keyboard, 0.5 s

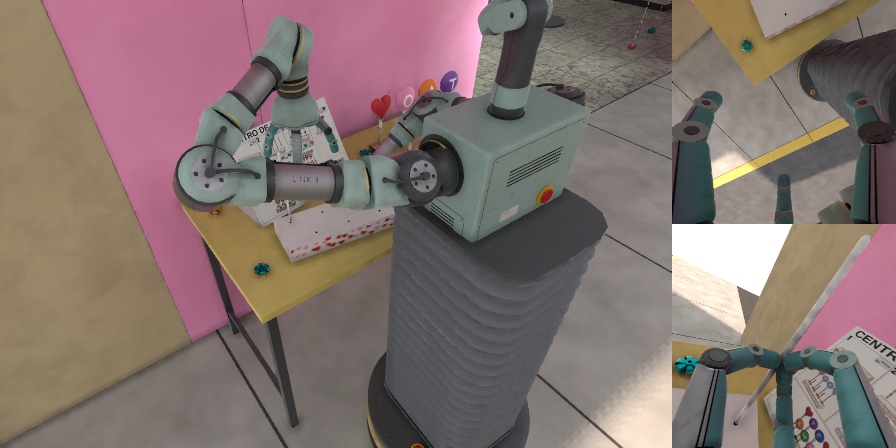R -187 800 1073, -99 0 -17, -17 0 99, 4, tips 0 -13 132, 7 5 133, -7 4 133. L -95 519 790, 0 100 0, 84 0 54, 142, tips 0 82 147, 71 -41 147, -71 -41 147. Base. Camera 988, -3 66 75, 100 4 0

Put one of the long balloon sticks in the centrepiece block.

R> a1 f15 w1 x4
